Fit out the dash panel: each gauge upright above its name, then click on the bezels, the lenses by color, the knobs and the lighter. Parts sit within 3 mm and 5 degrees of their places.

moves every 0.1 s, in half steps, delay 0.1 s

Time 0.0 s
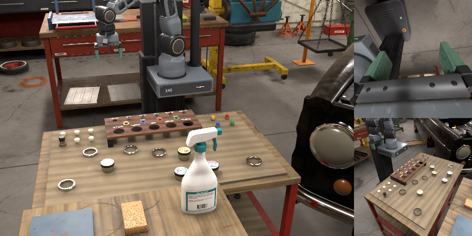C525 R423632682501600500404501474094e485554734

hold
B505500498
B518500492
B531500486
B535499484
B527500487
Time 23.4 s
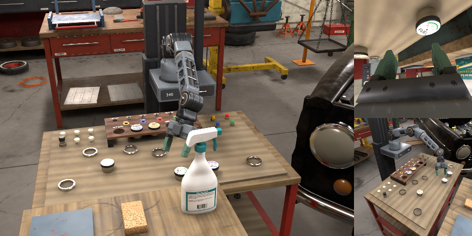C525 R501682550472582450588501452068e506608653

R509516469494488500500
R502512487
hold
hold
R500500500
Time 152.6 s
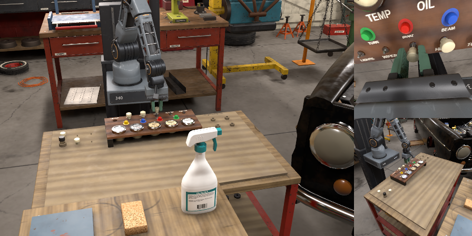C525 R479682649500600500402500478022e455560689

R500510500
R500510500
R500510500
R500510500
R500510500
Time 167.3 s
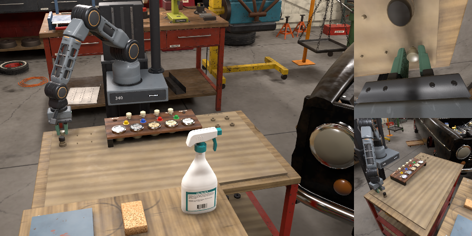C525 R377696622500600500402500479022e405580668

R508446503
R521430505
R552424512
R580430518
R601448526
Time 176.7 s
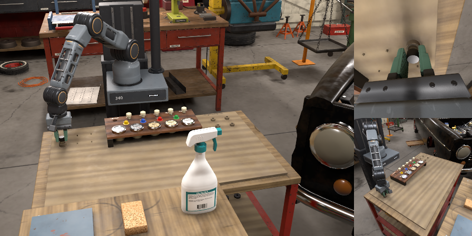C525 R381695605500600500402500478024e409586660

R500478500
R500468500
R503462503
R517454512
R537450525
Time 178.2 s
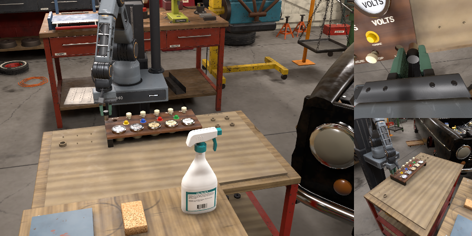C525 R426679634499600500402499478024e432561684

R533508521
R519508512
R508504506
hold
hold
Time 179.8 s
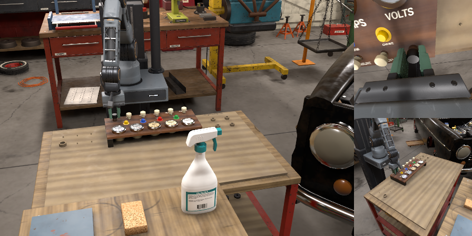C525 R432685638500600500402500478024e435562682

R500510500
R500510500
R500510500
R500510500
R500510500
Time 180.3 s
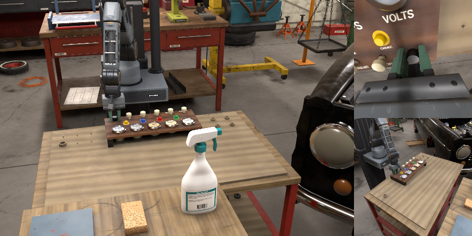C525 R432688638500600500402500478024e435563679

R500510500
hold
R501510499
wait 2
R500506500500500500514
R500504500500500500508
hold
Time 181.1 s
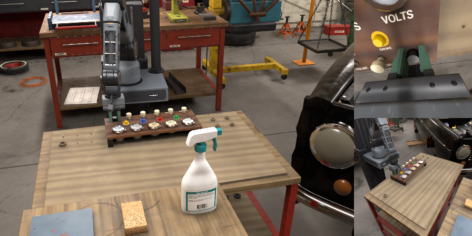C525 R432689638500600500402500478024e435564678

hold
hold
R500498500
R500490500
R500482500
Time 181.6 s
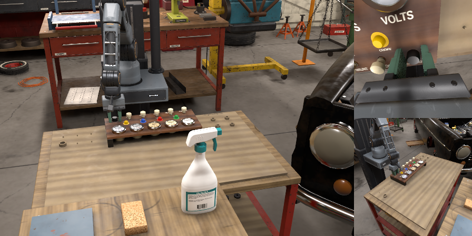C525 R432689638500600500402500478032e435564678

R500474500
R501466501500500500538
R504450502
R513432502
R534418501
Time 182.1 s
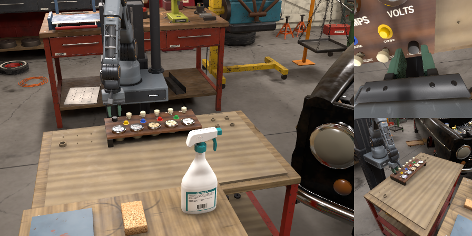C525 R433680638500600500402500478032e435560686

R555416500
R565430499
R564448501
R547468500
R528482501
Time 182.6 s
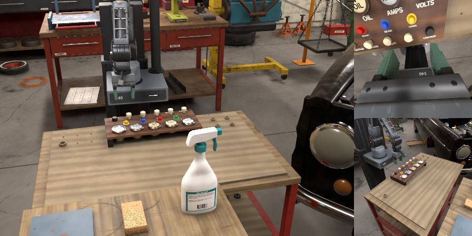C525 R446661638500600500402500478066e439554702

R513492499
R504498499
hold
hold
hold
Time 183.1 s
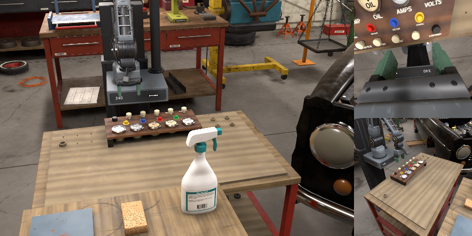C525 R450658638500600500402500478070e440554703

hold
hold
hold
hold
hold
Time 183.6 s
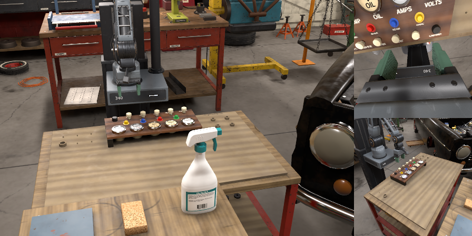C525 R450658638500600500402500478070e440554703

done
